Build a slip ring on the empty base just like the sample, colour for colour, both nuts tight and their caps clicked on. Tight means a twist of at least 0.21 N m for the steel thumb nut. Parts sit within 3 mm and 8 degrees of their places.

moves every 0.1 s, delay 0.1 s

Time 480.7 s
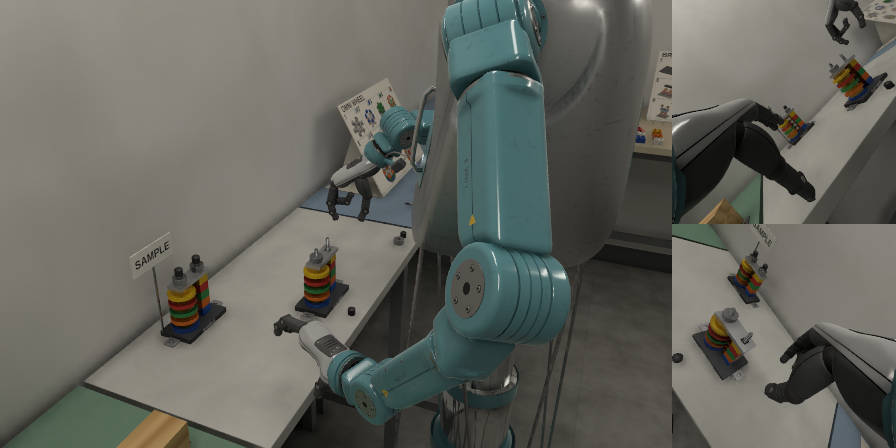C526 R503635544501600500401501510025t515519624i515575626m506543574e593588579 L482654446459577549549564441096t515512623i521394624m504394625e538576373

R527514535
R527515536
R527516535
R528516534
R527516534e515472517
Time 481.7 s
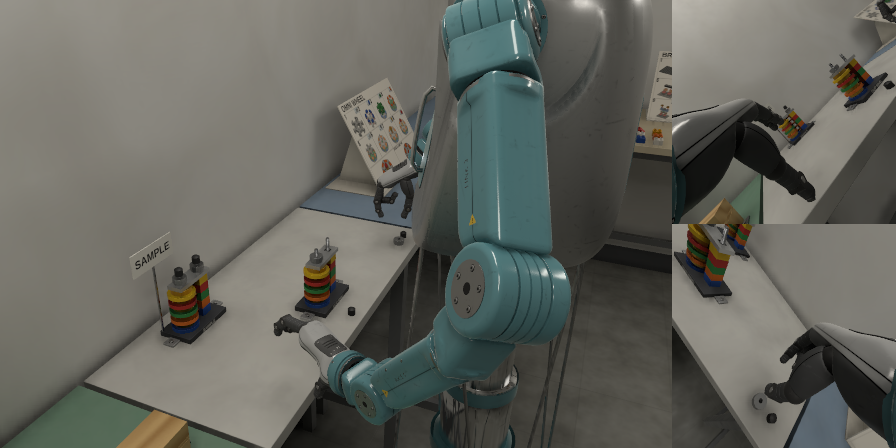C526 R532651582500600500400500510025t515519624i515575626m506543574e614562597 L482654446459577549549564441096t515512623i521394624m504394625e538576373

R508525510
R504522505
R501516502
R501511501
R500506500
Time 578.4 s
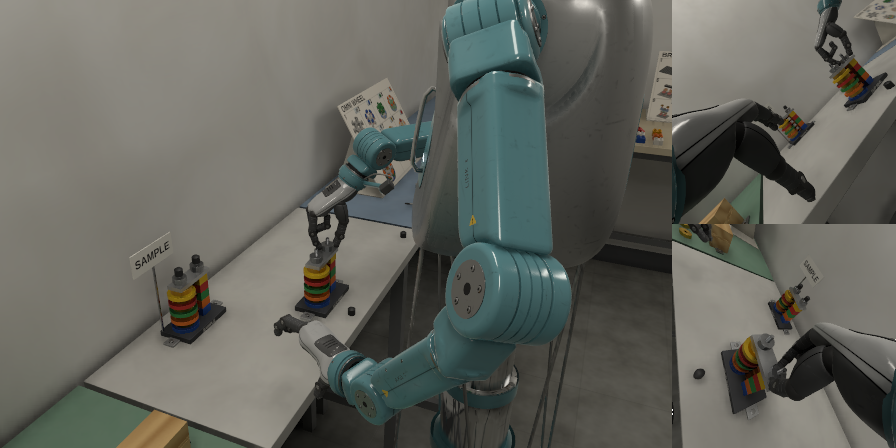C526 R491644528500600500403500477011t513527624i516563625m506544563e575592575 L482654446459577549549564441096t515512623i521394624m504394625e538576373

R500500500500517500500t506514497m500501499
R500500500500517500500
R500500500500516500500
R500500500500494500500t510514497
hold
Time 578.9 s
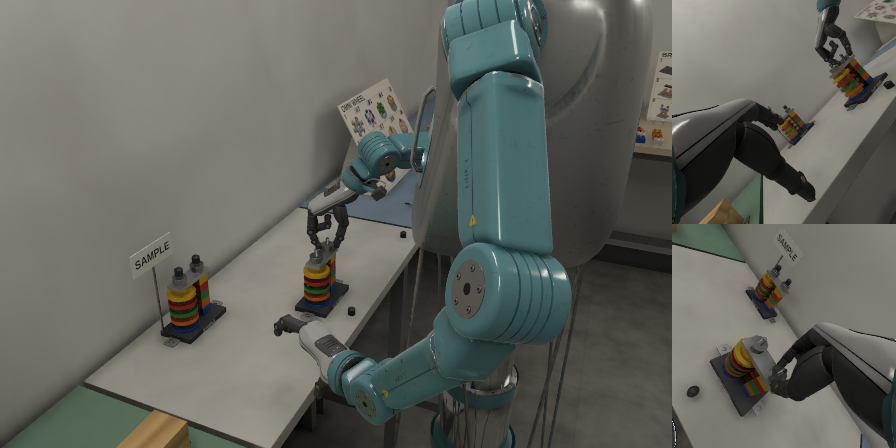C526 R491644528500600499400500506012t509527624i516563625m506545563e578596565 L482654446459577549549564441096t515512623i521394624m504394625e538576373

hold
hold
hold
R500500500500500500500t504507499i500494499
Rt501500500i500499500
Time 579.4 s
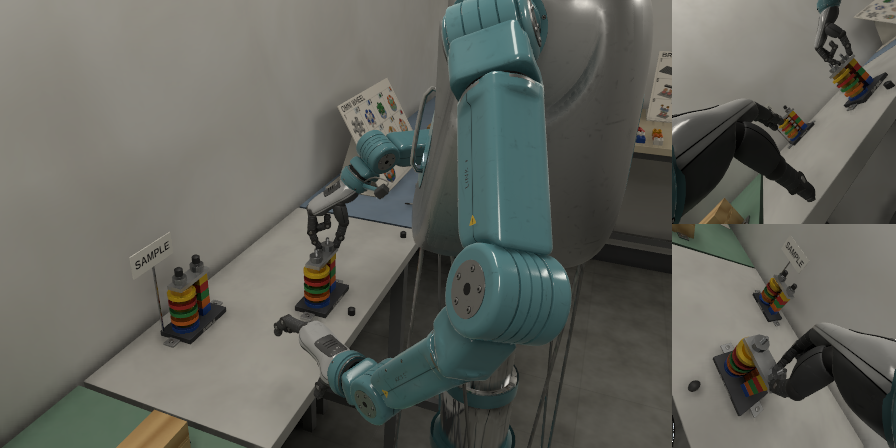C526 R491644528500600500400500495012t512527624i516563625m506545563e577595569 L482654446459577549549564441096t515512623i521394624m504394625e538576373

Rt500499500i500501500
Rt500498500i500501500
Ri500502500
R500500500t500497500i500503500
Ri500503500
Rt501499500m500499502
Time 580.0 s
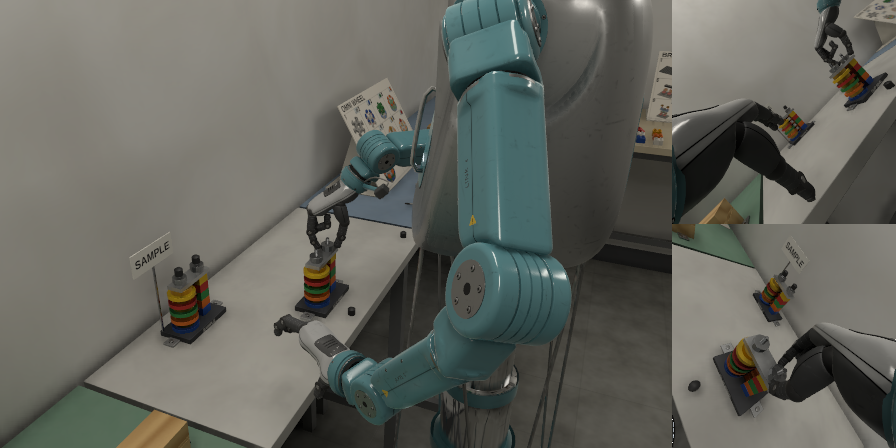C526 R491644528500600500400500495017t511524624i516566626m506545563e577595569 L482654446459577549549564441096t515512623i521394624m504394625e538576373

Rt503500500i500502500m500499506
Rt503501500m500498507
Rt503501500m500499507
Rm500500506
Rt501501500i499500500
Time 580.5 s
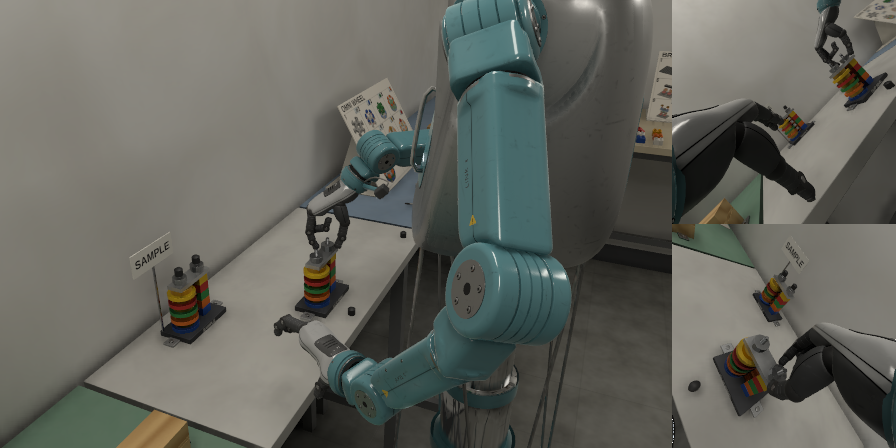C526 R491643528500600500400500495018t514523624i516569626m506543570e577595569 L482654446459577549549564441096t515512623i521394624m504394625e538576373

hold
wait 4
R500500500500499500500
R500500500500498500500
hold
hold
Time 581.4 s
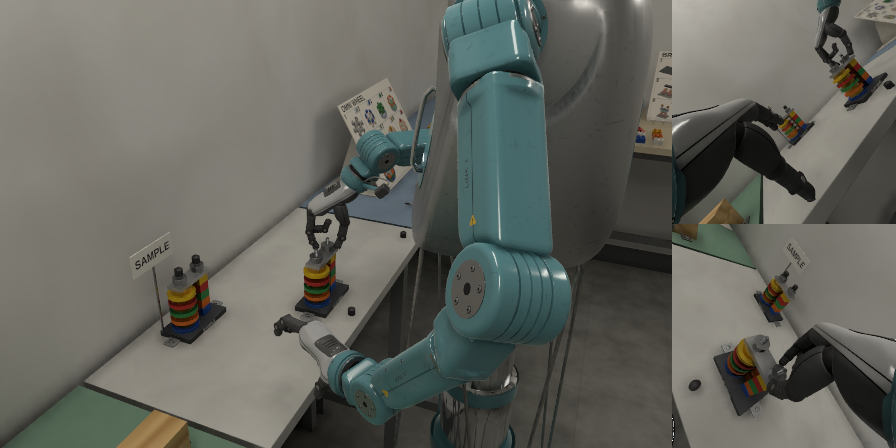C526 R491643528500600500400500493018t515524624i515569626m507543573e577594569 L482654446459577549549564441096t515512623i521394624m504394625e538576373

hold
R500500501
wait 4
Rt500505500i500493500m500500501
hold
Rt500501500i500493500
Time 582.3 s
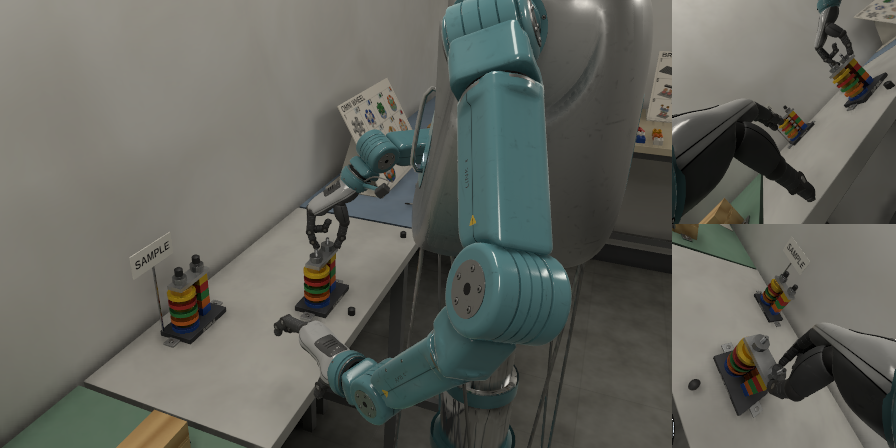C526 R491643528500600500400500493015t515525625i515566626m507543574e577594570 L482654446459577549549564441096t515512623i521394624m504394625e538576373

Rt500502499i500497499
Rt501507499i501493498m500500499
Rt501512497i502489496m500500497
Rt501514497i502487496
Rm500500497
Rm500500497
Rt501509498i501491498m500500497
Rt501506499i501494499m500500497
